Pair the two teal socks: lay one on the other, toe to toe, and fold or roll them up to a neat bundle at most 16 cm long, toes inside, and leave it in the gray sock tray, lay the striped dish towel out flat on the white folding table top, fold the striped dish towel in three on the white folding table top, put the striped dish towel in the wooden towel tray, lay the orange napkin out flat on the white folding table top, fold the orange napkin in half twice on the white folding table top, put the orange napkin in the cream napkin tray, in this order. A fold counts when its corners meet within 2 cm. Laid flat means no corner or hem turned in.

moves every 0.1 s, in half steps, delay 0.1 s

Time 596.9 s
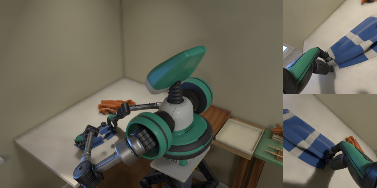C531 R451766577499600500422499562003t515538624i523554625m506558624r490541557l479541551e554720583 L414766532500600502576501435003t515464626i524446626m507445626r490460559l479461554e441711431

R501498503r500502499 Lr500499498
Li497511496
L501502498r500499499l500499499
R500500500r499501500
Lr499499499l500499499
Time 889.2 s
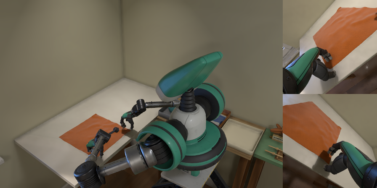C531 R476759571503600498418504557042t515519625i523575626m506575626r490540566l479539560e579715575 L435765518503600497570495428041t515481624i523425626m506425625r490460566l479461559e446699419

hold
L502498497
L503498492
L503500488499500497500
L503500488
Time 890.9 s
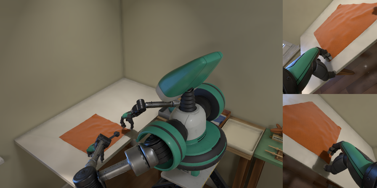C531 R476759571503600498418504557042t515519625i523575626m506575626r490540566l479539560e579715575 L437766509505600497570494428041t515481624i523425626m506425625r490460566l479461559e447697410

hold
L501500498
hold
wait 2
L498492499
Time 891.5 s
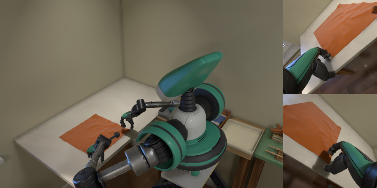C531 R476759571503600498418504557042t515519625i523575626m506575626r490540566l479539560e579715575 L437766508505600496570494428042t515481624i523425626m506425625r490460566l479461559e447697409

L499482497
L498476499502498501500
L499476502501496503500
L498478511501494503500
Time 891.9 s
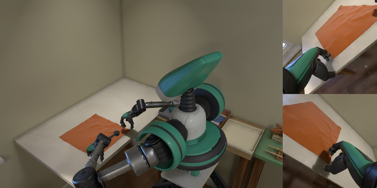C531 R476759571503600498418504557042t515519625i523575626m506575626r490540566l479539560e579715575 L436762508504600497571495429042t515481624i523425626m506425625r490460566l479461559e447696408

L497480519502494501500
L495484526500492500500
L494488527500492500500
L498492525
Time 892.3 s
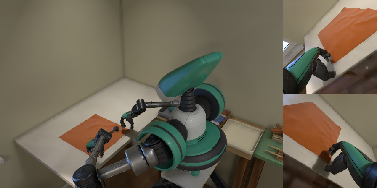C531 R476759571503600498418504557042t515519625i523575626m506575626r490540566l479539560e579715575 L436759512504600498574496433042t515481624i523425626m506425625r490460566l479461559e446696411

L498496518502496501500
L498498511
L501498503500500500500
hold
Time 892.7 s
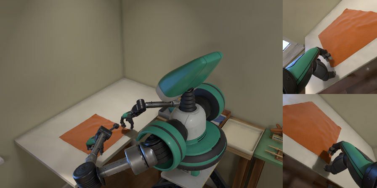C531 R476759571503600498418504557042t515519625i523575626m506575626r490540566l479539560e579715575 L435758516503600498576497435042t515481624i523425626m506425625r490460566l479461559e445697415

hold
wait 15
R504506498 L503510499
R510516495 L504520498e501502503
R509520497501500498500 L504524498499500502500
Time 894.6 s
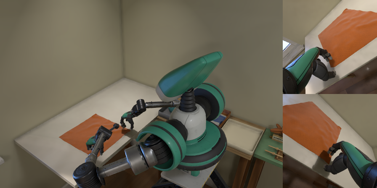C531 R477760570503600498418504557042t515519625i523575626m506575626r490540566l479539560e580715575 L436759515503600498575496434042t515481624i523425626m506425625r490460566l479461559e446697416

R506520499 L501524498
R504524498 L501526498
R501524498 L500524500
R500514500 L500514500
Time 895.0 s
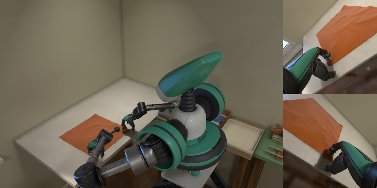C531 R478764570504600498418504557042t515519625i523575626m506575626r490540566l479539560e581716574 L436764515503600498575496434042t515481624i523425626m506425625r490460566l479461559e446699416

hold
hold
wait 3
R500500500 L500500500
R500502500 L500502500
